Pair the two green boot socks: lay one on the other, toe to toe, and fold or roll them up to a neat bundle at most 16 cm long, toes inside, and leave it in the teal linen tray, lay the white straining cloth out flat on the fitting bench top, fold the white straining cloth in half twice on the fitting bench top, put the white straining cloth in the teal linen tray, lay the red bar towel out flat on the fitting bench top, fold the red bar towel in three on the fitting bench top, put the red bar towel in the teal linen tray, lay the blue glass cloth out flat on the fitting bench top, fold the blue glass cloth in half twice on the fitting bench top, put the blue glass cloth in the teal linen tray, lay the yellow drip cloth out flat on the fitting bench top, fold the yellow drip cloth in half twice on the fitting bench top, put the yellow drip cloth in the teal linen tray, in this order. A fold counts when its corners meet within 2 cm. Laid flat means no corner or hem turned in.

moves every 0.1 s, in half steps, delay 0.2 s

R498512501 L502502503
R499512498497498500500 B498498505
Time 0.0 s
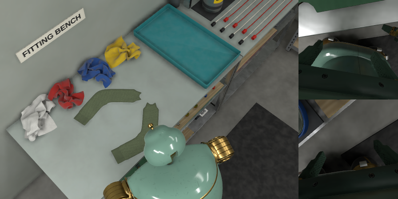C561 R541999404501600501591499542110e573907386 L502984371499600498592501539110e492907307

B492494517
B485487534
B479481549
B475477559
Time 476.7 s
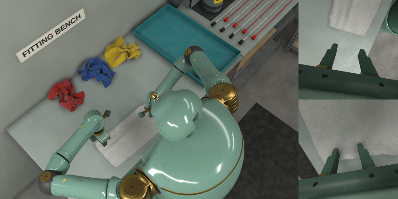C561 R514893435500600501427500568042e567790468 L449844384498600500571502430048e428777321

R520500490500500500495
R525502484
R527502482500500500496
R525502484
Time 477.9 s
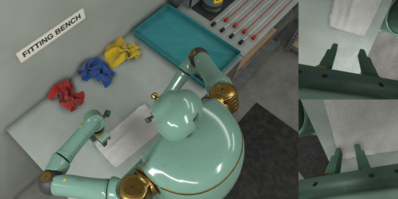C561 R523893428501600501427500568030e572794468 L449844384498600501571502430048e428777321

R504504502
hold
hold
hold
R503504500
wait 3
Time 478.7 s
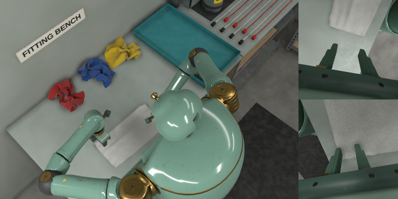C561 R523893427501600501426500568030e572794468 L449844384498600500571502430048e428777321

R504506502
hold
R504508502
hold
R504508502
hold
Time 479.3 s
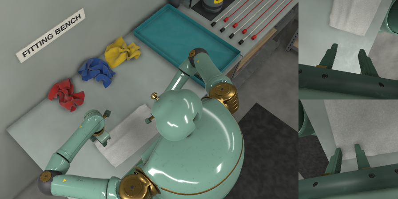C561 R523893427500600501427500568030e572794467 L449844384498600501571502430048e428777321

hold
R505508504
R505508504500500500497
R506508501
R507508500500500500493
R509508498
R510508500499500498496
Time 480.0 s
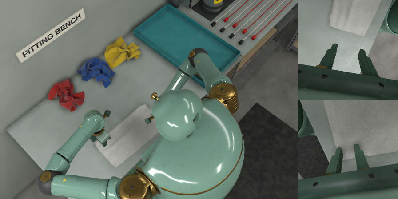C561 R522894427500600501427499568023e572794467 L449844384498600500571502430048e428777321

R510508500
R510508500500500500497
R510508497
hold
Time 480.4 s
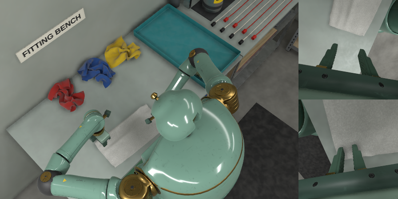C561 R523894427500600501427500568016e572794467 L449844384498600501571502430048e428777321

hold
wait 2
R507504502500500500505
R507500502500500500506
R505496504501500502500
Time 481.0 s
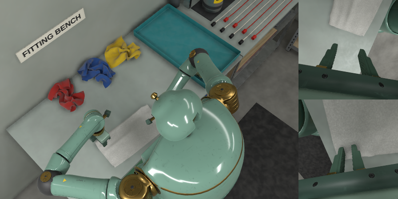C561 R523894426500600501427499568016e572795467 L449844384498600501571502430048e428777321

R505494504502500503508
R508498501
R513504500
R511510502
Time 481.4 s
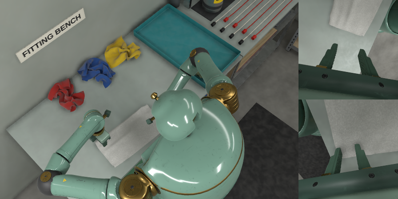C561 R524892426499600502427498568030e573794468 L449844384498600500571502430048e428777321

R506514501
R503514500
R502512503
hold
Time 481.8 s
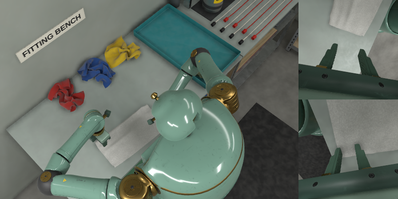C561 R525893426499600502427498568030e574794468 L449844384498600500571502430048e428777321

hold
hold
hold
hold
R505508504
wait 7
R504506502500500500496
R506506501
R507508500501500502497
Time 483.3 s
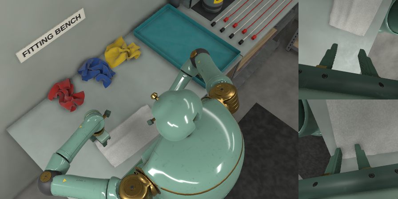C561 R525894426499600502427498568030e574795467 L449844384498600501571502430048e428777321

hold
R510508500500500500496
R510508500
R510506500500500500497
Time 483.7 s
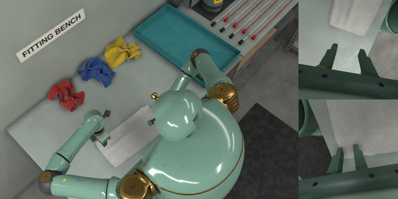C561 R525894425499600503427497568019e574795467 L449844384498600501571502430048e428777321

hold
R507508500
hold
hold
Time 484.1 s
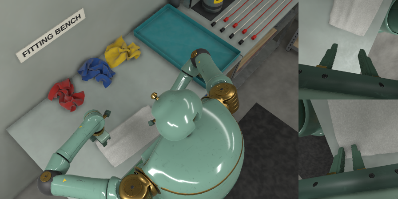C561 R526894425499600503427497568017e574795467 L449844384498600500571502430048e428777321

hold
R507494502
R505476504500500500505
R502454506
R497438510500500500508
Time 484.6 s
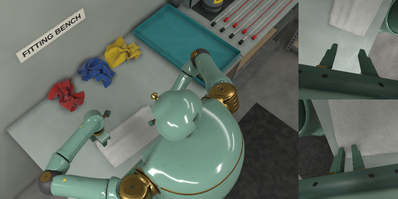C561 R526893425499600503427497568016e574795468 L449844384498600500571502430048e428777321

R489430518499500498500
R480426527498500497507
R472422533498500497500
R468422534498500497505
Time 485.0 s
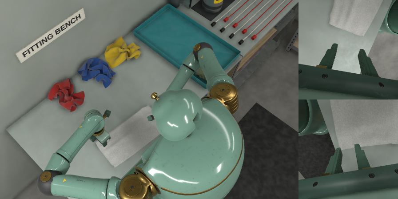C561 R524880426499600502427498568030e576786471 L449844384498600500571502430048e428777321

R468424537
R469428538500500500504
R470434537
R472440536
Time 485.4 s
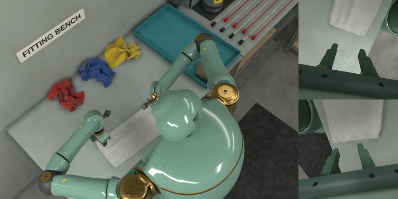C561 R517862433500600501427500568042e577774473 L449844384498600500571502430048e428777321

R476456531
R481474524
R491490514
R500500507500500500505
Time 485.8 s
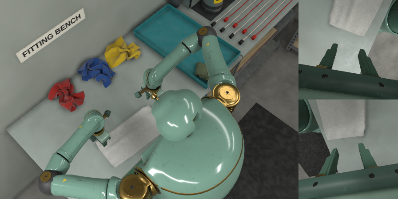C561 R510848439500600501427500568046e577765474 L449844384498600500571502430048e428777321

hold
R506504505500500500497
hold
hold
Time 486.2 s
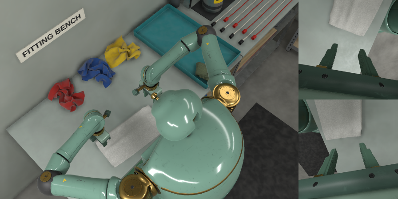C561 R508847441500600501427500568051e576764474 L449844384498600500571502430048e428777321

R505504504
hold
R500506507500496500500 L513504500500498500500
R493508510500490500500 L525508496500492500500
R482512513498484501500 L538514494500484500500
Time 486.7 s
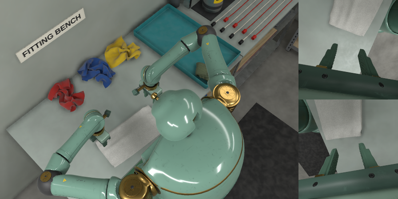C561 R508847441500600500427500568048e576764474 L449844384498600500571502430048e428777321

R472518516498476501500 L549518488499476498500
R467522520498470501500 L556522485500470497500
R462524519498466501500 L562524486502466499500
R460526517498466501500 L564528489502466499500
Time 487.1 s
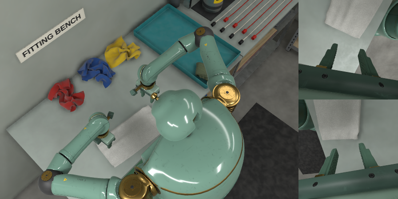C561 R503848443500600500419500559048e573766473 L455846382497600501579502438048e428779322

R461526514498464501500 L566530495500464497500
R464528509498464501500 L563532500500464497500
R465530504498464504500 L558532504502464499500
R467532500498464504500 L554532505502464499500
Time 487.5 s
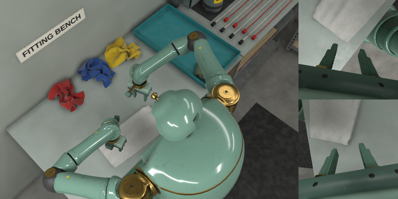C561 R494853446500600498407501536048e566771472 L467852379498600502592502461048e430783326

R468532497498464501500 L552530509502464496500
R471532492498464501500 L548530514500464497500
R475534486498464501500 L546532518502464499500
R477536482498464501500 L544534522503464500500
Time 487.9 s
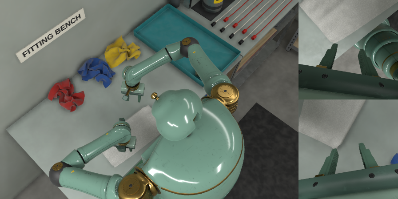C561 R486859446500600496400501510048e559778468 L478859380499600503599502487048e433789332

R478532477498464501500 L542534526500464500500
R482532469500464500500e411524439 L543534530500464500500
R486536465500464500500 L545536536503464500500
R489538466500466500500 L542538536503464500500
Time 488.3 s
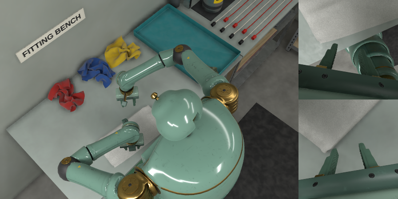C561 R479866442502600494402501483048e551784463 L486865384498600504599502514048e439796340

R489542466498464501500 L536540535502464499500
R492546466498464501500 L530544530502466499500
R498548467498464501500 L528548527503464500500
R500552470498466501500 L521552522501468502500
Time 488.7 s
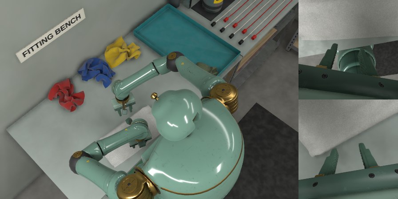C561 R475874434504600493410501457048e544789457 L494873391496600504592502540048e448803348

R501556474500474503500 L512558519500476500500
R503554478501482502500 L505558516500484500500
R504546482501486502500 L501550512502488499500
R505530486498490501500 L503532508
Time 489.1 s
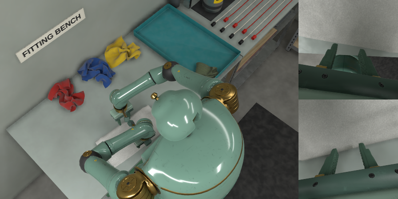C561 R474885428505600493423499437048e540797450 L498884396495600504580502560048e455811350

L504516502500498500500
hold
hold
L503502500
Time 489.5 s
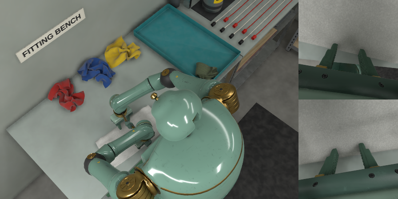C561 R473892427506600493426500432048e539802445 L498891398495600504576501565048e459815349

hold
hold
R506494481 L502504499
hold
hold
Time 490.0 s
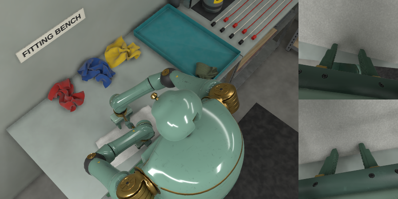C561 R473892427506600493426500433048e539802446 L498891398495600504576501564048e459815349

hold
R507500482 L503508500
R506502481500494503500 L500510500
R504502482 L500510500498498501500
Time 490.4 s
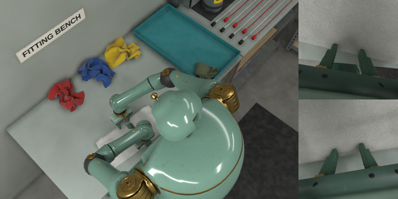C561 R473892427506600493426500433048e538802446 L497891398495600504576501564048e458815349

R505502484 L500510500
R506502481 L500510500
R504502479 L500510500501500502500
L500508500
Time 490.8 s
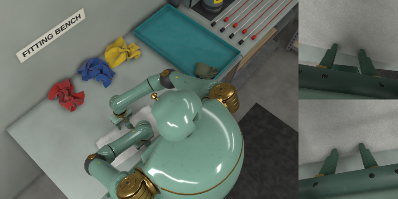C561 R472893426505600494426500433048e538802445 L497893398494600504576502565048e459815349

hold
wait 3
R507500480 L504506499
L504508499
R507502480
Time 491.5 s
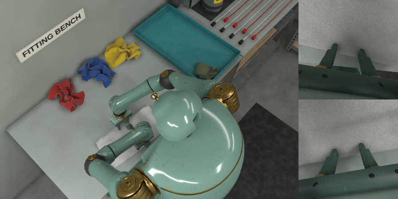C561 R472893426505600494426500433048e538803444 L496893398494600505576501565048e459816348

R508502477 L503508500
hold
hold
R508500474
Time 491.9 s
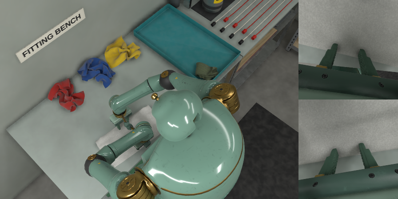C561 R472893427505600494425500434048e538803444 L496893398494600505576502565048e459816348

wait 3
R509500476497492502500
L504508499497500500500
hold
R508500477497494502495 L504508499498500501495
hold
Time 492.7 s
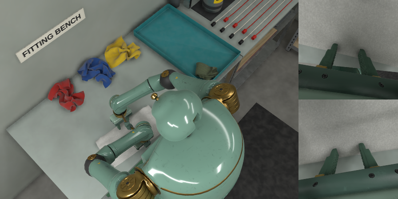C561 R472893427504600494426499433048e538803444 L496893398494600505576502565048e459816348

hold
hold
R508502477498494501497 L504508499499500498496
hold
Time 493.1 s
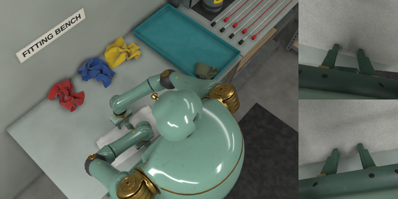C561 R472893427504600494426499433043e538803444 L496893398493600505576502565043e459816348

R508500477496492501495 L503508498498498501496
hold
R508500477497494502496 L504508499497500500496
hold
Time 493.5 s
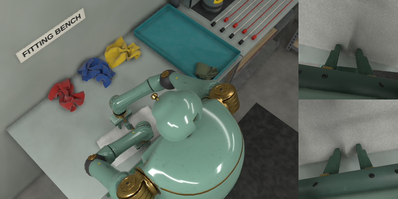C561 R472893427504600494426499433035e538803444 L496893398493600505576502565035e459816348

R508502477497494502496 L504510499498500501496
hold
R508500477497492500495 L503508498500500500496
hold
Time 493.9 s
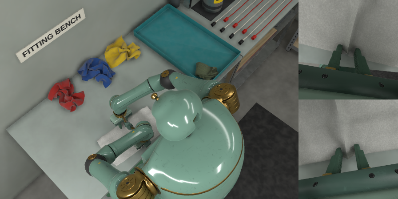C561 R472893427504600494425499433027e538803444 L496893398493600505576502565028e459816348

R508500477497494502497 L503508498497500500495
hold
R508502477497492502495 L504510499497500500496
hold
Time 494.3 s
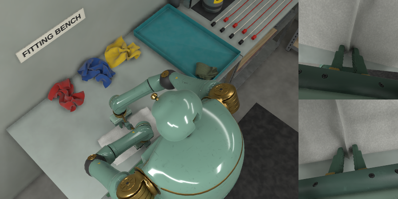C561 R472893427504600494425499433020e538803444 L496893398494600505576502565019e459816348

R508500477498494501496 L503508498498500501496
hold
R508500477497492502497 L504508499499500498497
hold
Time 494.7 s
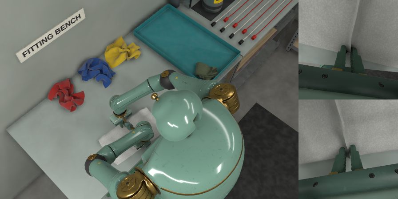C561 R472893427504600494425499433012e538803444 L496893398493600505576502565012e459816348

R508500477496494501497 L503508498497500500497
R508502477
L504510499
R508500477
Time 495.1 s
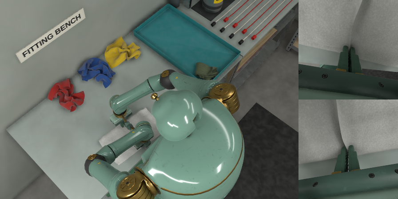C561 R472893427504600494425499433004e538803444 L496893398494600505576502565003e459816348

hold
L504508499
hold
hold
R508502477
hold
R508500477
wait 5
R506502475
hold
R508500477
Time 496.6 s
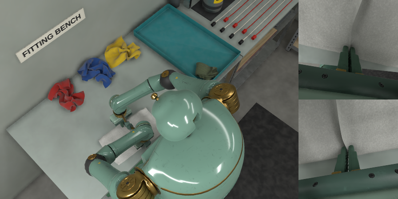C561 R472893427504600494425499433004e538803444 L496893398494600504576502565003e459816348

L504510499
hold
hold
L503508498
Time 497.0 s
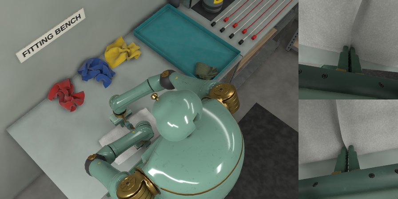C561 R472893427504600494425499433004e538803444 L496893398494600504576502565003e459816348

hold
R506502475
hold
R508500477
L504510499
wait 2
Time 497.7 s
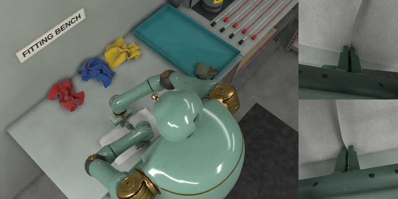C561 R472893427504600494425499434004e538803444 L496893398494600505576502565003e459816348

L504508499
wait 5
R506502475
hold
hold
R508500477 L504510499
hold
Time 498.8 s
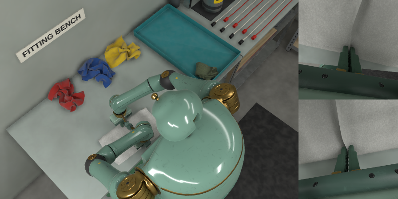C561 R472893427504600494425499434004e538803444 L496893398493600505576502565003e459816348

R506500475
L503508498
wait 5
L504510499
hold
hold
L504508499
R506502475
hold
R508500474
hold
hold
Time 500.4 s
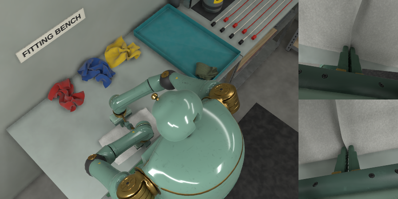C561 R472893427504600494425499434004e538803444 L496893398493600505576502565003e459816348

hold
hold
R508500477
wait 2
R508490477498492501500 L503498498
R509480478 L503486498
R508464481 L503470500
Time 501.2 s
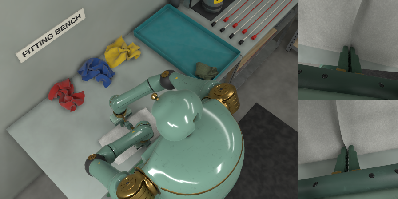C561 R472893427504600494425499433004e538803444 L496893398494600504576502565003e459816348

R508450484498494501500 L506460501
R509442486498496501500 L506450501
R510438487499498498500 L507444500499502498500
R509436488499502498500 L504440499499504498500
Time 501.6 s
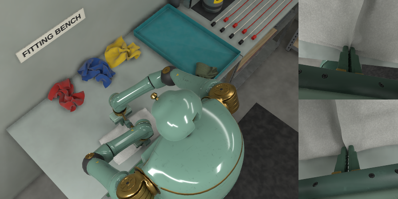C561 R472887427504600494426499433004e539800448 L496887398494600504576502565003e457813349

R507436492498504501500 L500442497498508501500
R508442494498504501500 L499446496498508501500
R511450494499502498500e453468470 L501452494497508500500
R511462494499502498500 L499464496497506500500
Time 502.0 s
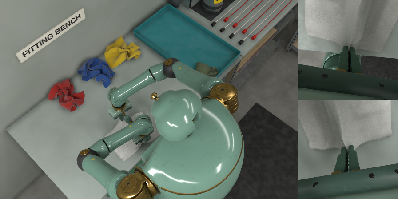C561 R472873427504600494423499436004e541792454 L496874397494600505578501562003e452806351

R511472494 L500476497
R511486494500500500500 L502488499
hold
hold
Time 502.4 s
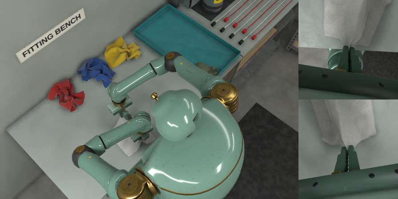C561 R473865428504600494421499439004e542786457 L495865396494600505581502559003e449800352

hold
hold
hold
R508490501500502500500 L504488502499506498500
R512474503500508500500 L503472500499512498500
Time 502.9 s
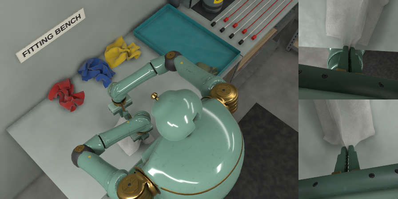C561 R473864427504600494421500439004e542786457 L495865396494600505581502559003e449799352

R518460504500516500500 L499456498500518500500
R523452500500520500500 L498450497498522501500
R526448501498524501500 L496444495498526501500
R530450503497528500500 L495444494497528500500
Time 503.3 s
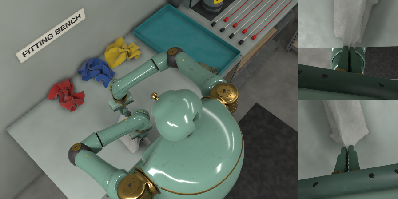C561 R475857428504600494415500447004e544782460 L494857396495600506586502550003e447795353

R531464504499528498500 L496458491497530500500
R531478504499528498500 L497476490499530498500
R532488503499530498500 L498488487500530500500
R536492501502530499500 L498492487498530501500
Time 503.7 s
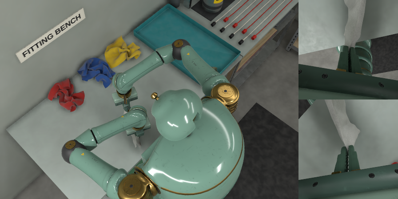C561 R480847428502600492406499465004e550775464 L491847394496600506595502530003e443786353

R538494497502530499500 L500494487497530500500
R540496493500530500500e461480482 L502496489499528498500
R542500489499530498500 L502498486500528500500
R544502489499528498500 L501498484498530501500
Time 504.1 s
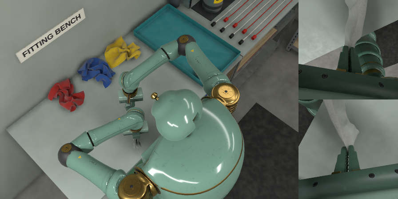C561 R486845427500600492401499487004e555771468 L490845391498600507600502508003e440785349

R545502486500528500500 L504498485497530500500
R544502485500530500500 L505500486499530498500e465520414
R544502485502530499500 L508500487499528498500
R545504484500530497500 L509502488500528500500
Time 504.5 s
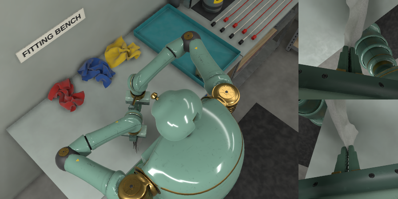C561 R494844423498600492400498510004e560768470 L489844387499600507599502486003e438785345

R546504481499530498500 L512502489499530498500
R548508477498530497500 L514502489498530497500
R547508472499528496500 L516502488498528497500
R548508471499528496500 L516504488498528497500
